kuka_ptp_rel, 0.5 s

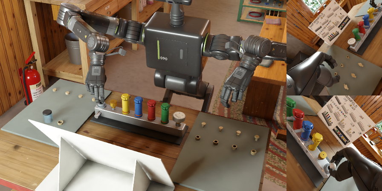R joints 134 51 -115 115 84 -57 48, 510 -170 92, 0 0 -100, 94 34 0, 17, tips 15 31 124, 24 63 125, 6 63 125, -10 42 56, -22 42 51. L joints 151 80 -114 115 101 -74 14, 440 335 163, 0 0 -100, -93 38 0, 29, tips 15 -25 124, 23 -68 125, 6 -69 125, -10 -40 66, -22 -39 60. Torso joints 182. Base. Camera 1540 442 896, -77 -32 -56, -38 92 0

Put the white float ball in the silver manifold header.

R: PTP_REL {A1 -0.30, A2 0.42, A3 -0.20, A4 0.85, A5 -0.86, A6 0.17, A7 0.68}
R: GRIP(2.1)
